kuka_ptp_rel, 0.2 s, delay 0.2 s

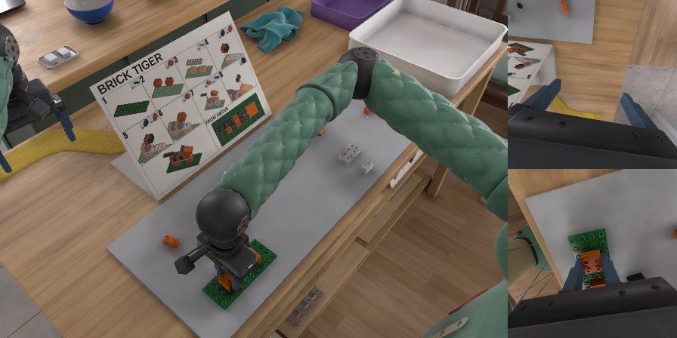R joints 92 10 -88 118 -87 91 10, 497 195 33, 0 1 -100, 99 14 0, 31. L joints 97 49 -70 89 94 -115 41, 820 367 266, 0 0 -100, 0 100 0, 110. Torso joints 459. Camera 126 427 829, 52 -42 -74, -64 -76 -2

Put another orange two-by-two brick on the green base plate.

R: PTP_REL {A1 -0.06, A2 -0.02, A3 -0.06, A4 0.07, A5 -0.09, A6 -0.04, A7 0.09}
R: GRIP(17.8)
